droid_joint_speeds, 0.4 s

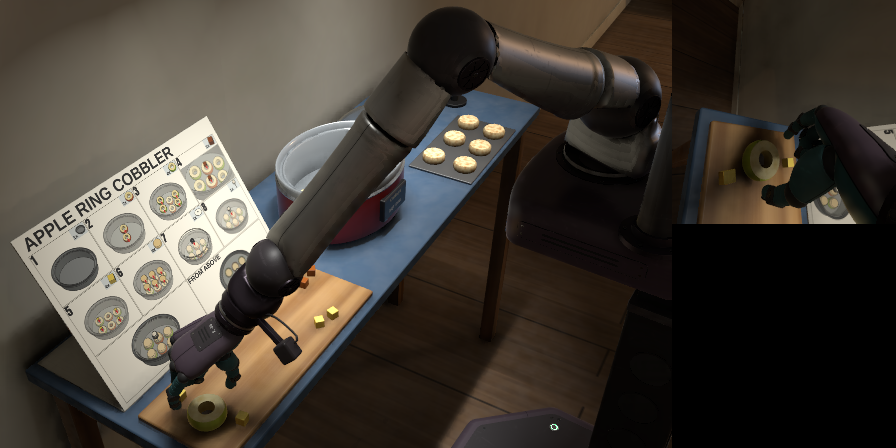R joints -67 65 -12 78 -9 0 7, 408 549 63, 19 -9 -98, 45 89 0, 45, tips 15 6 125, 15 88 125, 6 44 74, -10 40 66, -21 39 59. Torso joints 780. Base. Camera -172 1027 890, 47 -66 -59, -82 -57 -2

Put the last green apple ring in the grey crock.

[-0.02, 0.08, -0.02, -0.04, 0.02, -0.03, 0.02, 0.53, 0.000, 0.000, 0.000, 0.000, 0.000, 0.000, 0.000, 0.000, 0.000, 0.000, 0.000, 0.000, 0.000, 0.000, 0.000, 0.000, 0.000, 0.000, 0.000]
